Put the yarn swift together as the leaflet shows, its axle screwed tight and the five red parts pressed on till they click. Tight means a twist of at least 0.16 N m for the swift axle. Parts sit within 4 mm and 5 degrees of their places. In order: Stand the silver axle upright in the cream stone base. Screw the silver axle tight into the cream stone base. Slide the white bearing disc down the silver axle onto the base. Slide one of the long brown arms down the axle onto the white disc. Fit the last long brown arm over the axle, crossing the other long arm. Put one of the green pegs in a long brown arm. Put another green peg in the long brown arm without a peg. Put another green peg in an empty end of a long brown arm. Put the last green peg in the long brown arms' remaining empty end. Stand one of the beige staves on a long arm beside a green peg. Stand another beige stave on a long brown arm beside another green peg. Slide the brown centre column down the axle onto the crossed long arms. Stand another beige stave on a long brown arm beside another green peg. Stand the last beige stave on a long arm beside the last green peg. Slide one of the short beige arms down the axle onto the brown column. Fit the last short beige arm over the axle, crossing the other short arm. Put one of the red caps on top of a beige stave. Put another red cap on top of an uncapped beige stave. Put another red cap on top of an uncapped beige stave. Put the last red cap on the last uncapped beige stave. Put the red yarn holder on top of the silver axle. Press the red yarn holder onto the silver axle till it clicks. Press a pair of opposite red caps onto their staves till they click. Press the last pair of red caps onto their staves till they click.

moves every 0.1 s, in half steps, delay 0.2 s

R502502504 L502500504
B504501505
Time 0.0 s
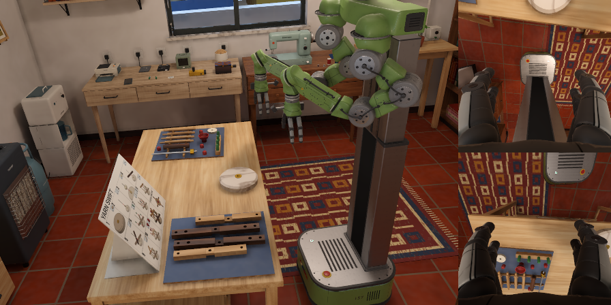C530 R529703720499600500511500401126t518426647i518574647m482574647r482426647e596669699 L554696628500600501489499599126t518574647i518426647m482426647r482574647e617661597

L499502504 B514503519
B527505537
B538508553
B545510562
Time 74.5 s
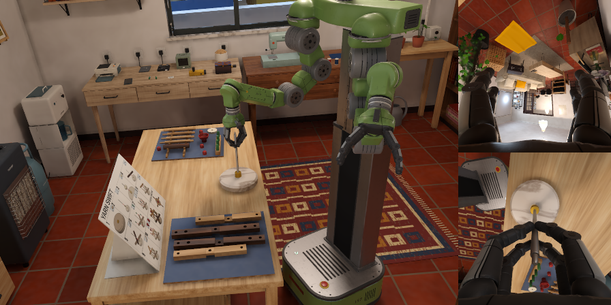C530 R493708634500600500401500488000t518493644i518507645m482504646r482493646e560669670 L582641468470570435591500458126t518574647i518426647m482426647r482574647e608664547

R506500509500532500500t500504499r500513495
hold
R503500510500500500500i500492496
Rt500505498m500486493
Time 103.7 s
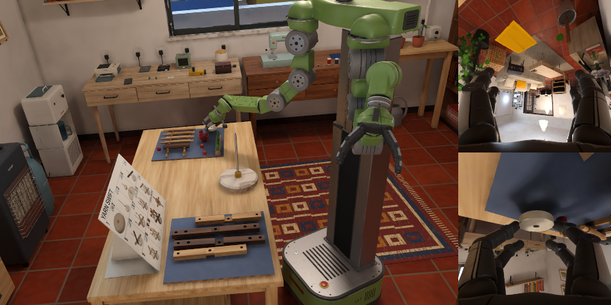C530 R457742763457572555421500438051t519470647i518537647m482528646r482472646e550683692 L582640468470570435591500458126t518574647i518426647m482426647r482574647e608665546

Ri500493499
R500502503i500494499r500501500
Rt500504499m500501500r500498500
R502490501t500503499i500496499m500502500
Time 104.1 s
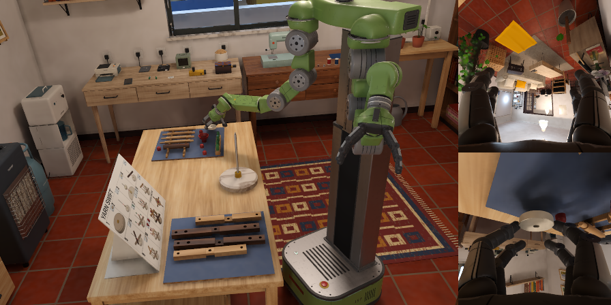C530 R457741763457572555421500438050t519470647i518536647m482525646r482476646e550683692 L582640468470570435591500458126t518574647i518426647m482426647r482574647e608665546

R502472501500498500500e503490492
R496450485503494500500i500496500r500498501
R486430461507490497500t500504500i500494500m500499500r500501501
R477424436511488495500t500506499i500491499m500497499r500503499
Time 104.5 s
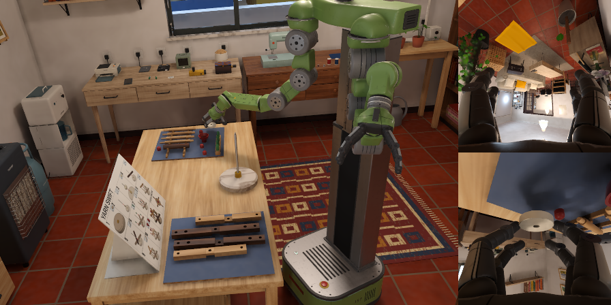C530 R456734760456571555423501436051t519470647i518537647m482526646r482473646e551681690 L582640468470570435591500458126t518574647i518426647m482426647r482574647e608664546

R468424418515484493500m500496499r500504499
R466432404516484492500t500505499i500493499m500499500r500502499
R465434394516484492500t500504499i500494499r500499500
R469438392516484492500i500495500m500502501r500498501
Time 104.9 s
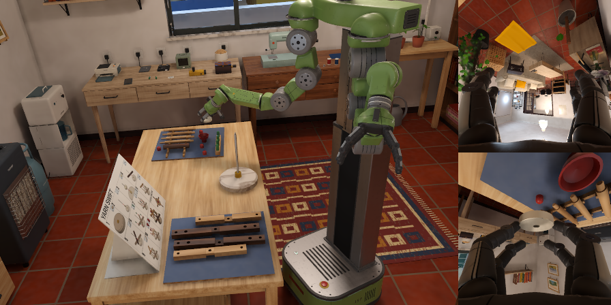C530 R450718741453567557431512429050t519470647i518536647m482524646r482477645e553680685 L582640468470570435591500458126t518574647i518426647m482426647r482574647e608664546

R472440391513482492500
R477442392511482491500t500503500i500495500m500502501r500498501
R479442392510482490500i500495499m500502500
R487442392508484489500r500499500
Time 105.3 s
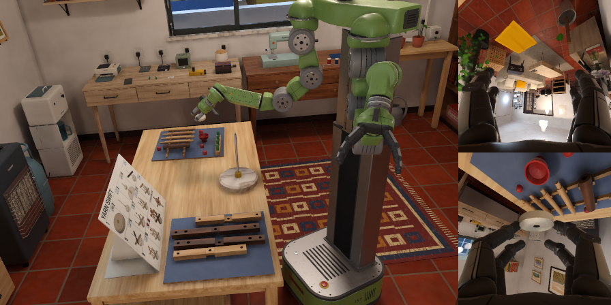C530 R444706721450565558440522423051t519470647i518537647m482525646r482474646e553678680 L582640468470570435591500458126t518574647i518426647m482426647r482574647e608664546

R496440389505484489500r500499500
R506438386500482490500t500503499i500496500m500501500
R513436389498482489500r500499500
R523434396497482490500
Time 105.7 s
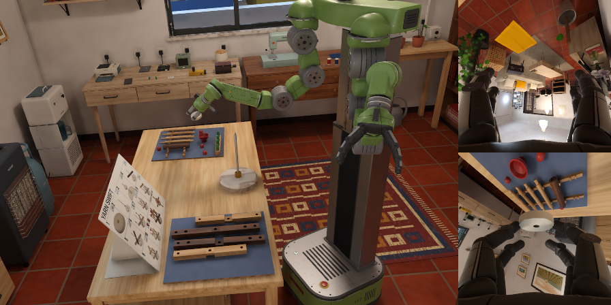C530 R443692694448567553453529417051t519470647i518537647m482527646r482473647e550674675 L582640468470570435591500458126t518574647i518426647m482426647r482574647e608664546

R532436397494480491500
R541438402491478491500
R547438403489478492500
R556440405487476493500
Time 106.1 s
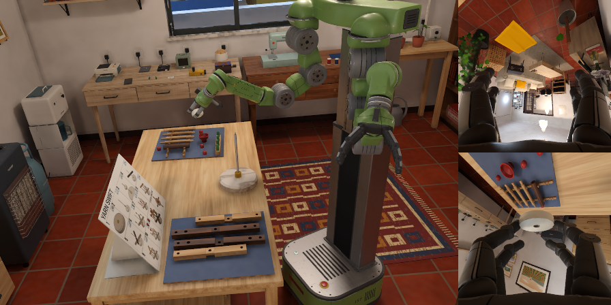C530 R449680675445571544465529411051t519470647i518537647m482527646r482473647e551669671 L582640468470570435591500458126t518574647i518426647m482426647r482574647e608664547

R565444406486472495500
R574452408484468496500
R580462412480464498500
R588478418477458501500
